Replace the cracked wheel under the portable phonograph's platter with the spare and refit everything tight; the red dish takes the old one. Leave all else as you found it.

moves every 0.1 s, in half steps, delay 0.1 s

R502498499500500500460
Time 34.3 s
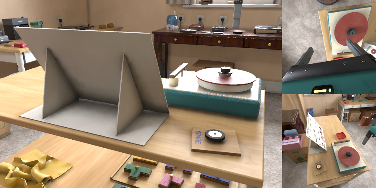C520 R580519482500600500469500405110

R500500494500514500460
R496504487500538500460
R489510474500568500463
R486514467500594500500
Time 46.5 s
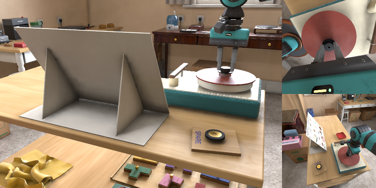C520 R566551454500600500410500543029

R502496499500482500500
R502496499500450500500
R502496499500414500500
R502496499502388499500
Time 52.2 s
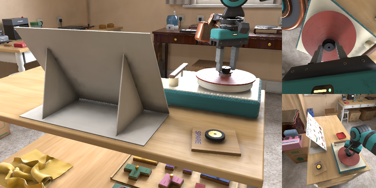C520 R566551454500600500403500476042

R502498500500606500500
R502496500500568500500
R502496499500534500500
hold
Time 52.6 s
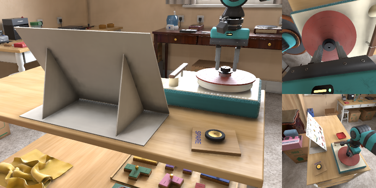C520 R566551454500600500409500542042

R502498499500500500460
R500498500500500500460
R500498500500500500460
R502498499
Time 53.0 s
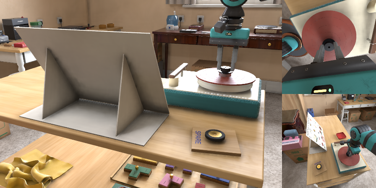C520 R566551454500600500410500543029

R502498499500494500500
R502498499500466500500
R502498499500432500500
R502498499500398500500
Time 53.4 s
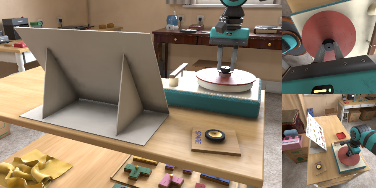C520 R566551454500600500406500534029

R502498499500380500500
R502498500500372500500
R502498498500368500500
R502498499501368498500
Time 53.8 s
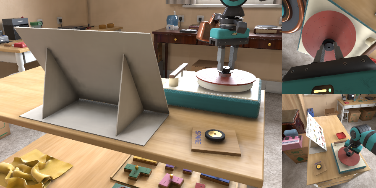C520 R566551454500600500407500464029

R503498499501368498500
R501498498501368498500
R502498499500368500500
R502498499500368500500
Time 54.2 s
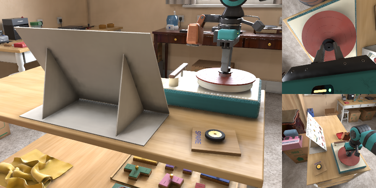C520 R566551454500600500470500404029

R502498499500368500500
R502498500500368500500
R502498498500368500500
R503498499500368500500
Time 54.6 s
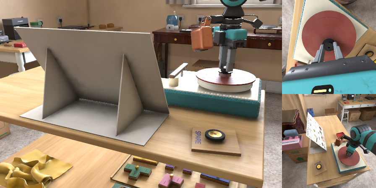C520 R566551454500600500539500408029

R501498498500366500500
R501498498500366500500
R502498499500368500500
R502498499502368499500
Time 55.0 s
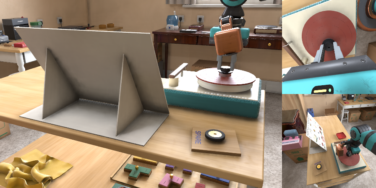C520 R566551454500600500597500474029

R502498499502368499500
R502498498502368500500
R502498498500370500500
R503498499500378500500
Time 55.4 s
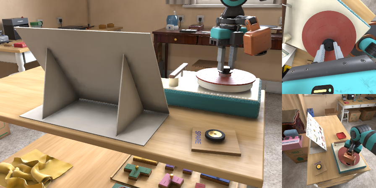C520 R566551454500600500591500542029

R503498499501394498500
R501498498501430498500
hold
hold
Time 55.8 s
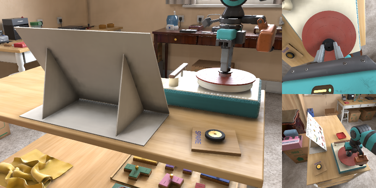C520 R566551454500600500553500585029

hold
hold
R502498499500500500514
R502498499500500500513
hold
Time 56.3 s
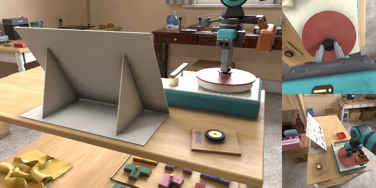C520 R566551454500600500552500586042

hold
R502498499500518500500
R502498499500550500500
R502498499500586500500
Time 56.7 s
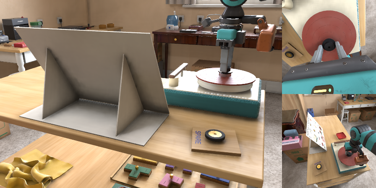C520 R566551454500600500556500583042

R503498500500612500500
R503498500500626500500
R503498499500630500500
R503498499499632502500
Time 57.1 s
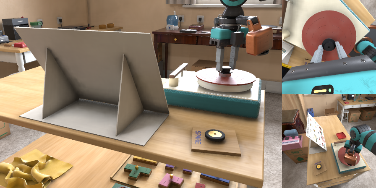C520 R566551454500600500595500531042

R502498500500632502500
R502498500500632502500
R502498500500632500500
R502498499500632500500
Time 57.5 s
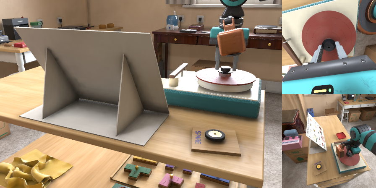C520 R566551454500600500583500445042

R502496499501632502500
R501496499500632503500
R503498499501632503500
R503498499499632502500
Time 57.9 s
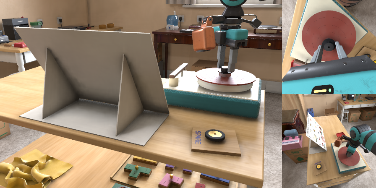C520 R566551454500600500528500404042

R502498500500632500500
R502498500500634500500
R502498500500634500500
R502498499501632502500
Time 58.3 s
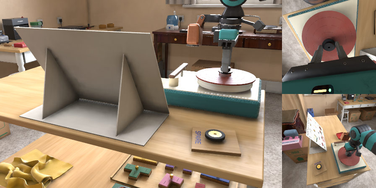C520 R566551454500600500450500413042

R502496499501632502500
R501498499500632500500
R501498498500632500500
R500498500500626500500
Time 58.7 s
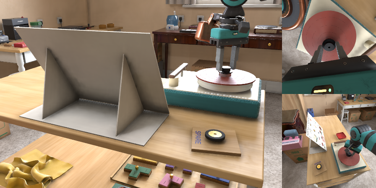C520 R566551454500600500403500476042

R502498500500616500500
R502498500500588500500
R502498500500550500500
hold
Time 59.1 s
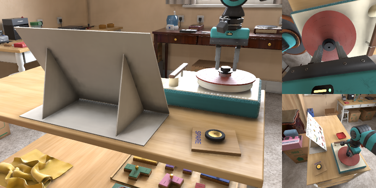C520 R566551454500600500408500539042

hold
R502498499500500500460
R502498499500500500460
R502498499500500500464
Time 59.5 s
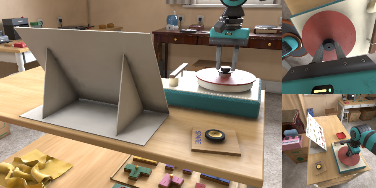C520 R566551454500600500410500543029

hold
R502498499500482500500
R502498499500450500500
R502498499500414500500
R502498499500388500500
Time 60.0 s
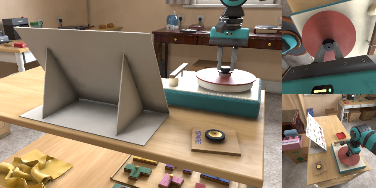C520 R566551454500600500406500534028

R502498500500374500500
R502498498500370500500
R502498498500368500500
R503498499500368500500
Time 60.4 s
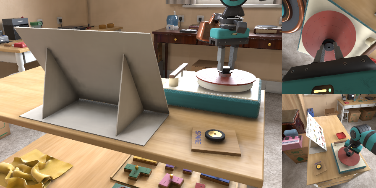C520 R566551454500600500411500455028

R503498499501368498500
R501498499501368499500
R502498499502368499500
R502498499500368500500
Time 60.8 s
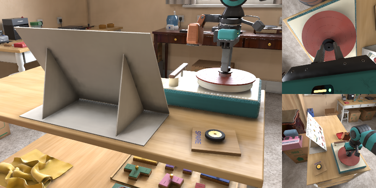C520 R566551454500600500461500408028

R502498500500368500500
R502498498500368500500
R502498498500366500500
R503496499500366500500
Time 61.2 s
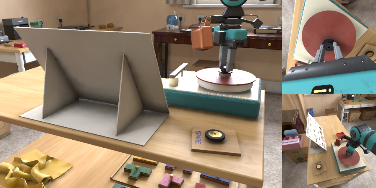C520 R566551454500600500548500412028

R501496498501368498500
R501496499501368499500
R502494499502368499500
R502494499500368500500
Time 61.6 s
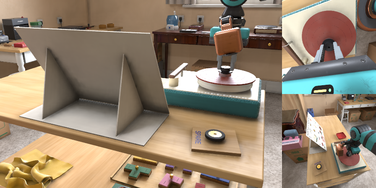C520 R566551454500600501593500464028

R502494498500368500500
R502492498500368500500
R502492499500374498500
R503494499501384498500
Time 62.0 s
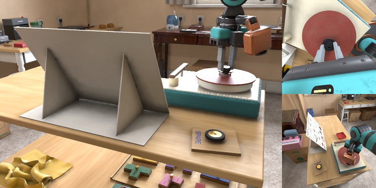C520 R566550454499600500591500542028

R501498498501412498500
R501498499500448500500
hold
hold
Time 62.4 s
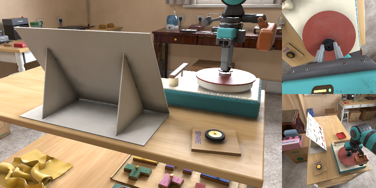C520 R566550454500600500553500585028

hold
R502488499
R498476501500506500500
R475464506500528500500
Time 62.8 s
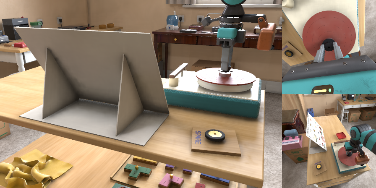C520 R566550454500600500552500586028

R447460513500556500500
R412464520500588500500
R394472525500608500500
R382480527499620501500
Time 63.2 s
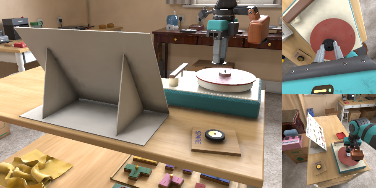C520 R558544456500600500573500568028

R380488527501624503500
R380496529501626503500
R380504527502624502500
R380514529500624502500
